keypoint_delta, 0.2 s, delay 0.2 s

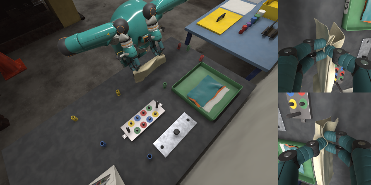R -47 559 494, 23 94 -25, -63 34 69, 0, tips 0 -5 142, 12 7 145, -12 7 145. L 89 558 617, 23 94 -26, 63 -34 -70, 0, tips 0 9 142, 12 -5 144, -12 -3 145. Base. Camera 777, -5 86 52, 100 5 0

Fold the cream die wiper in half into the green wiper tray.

R499501498499500500499500500t500520488i500482491m500482491 L500501500502500500502500500t500479488i500514493m500520489 B499515500
